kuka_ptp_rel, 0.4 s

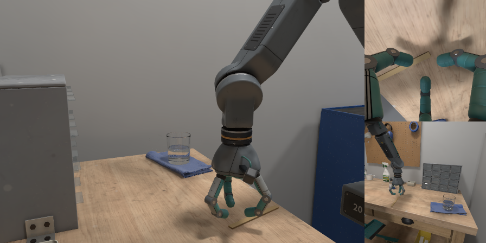R joints 11 32 113 -10 40 24, 501 -86 31, 0 0 -100, 71 -71 0, 40, tips 0 -28 132, 24 14 132, -24 14 132. Torso joints 521. Camera 806 414 339, -35 -91 -20, -93 36 -1

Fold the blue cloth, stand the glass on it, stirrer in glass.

PTP_REL {A1 -0.08, A2 2.87, A3 0.90, A4 1.20, A5 -4.42, A6 1.27}
GRIP(39.9)
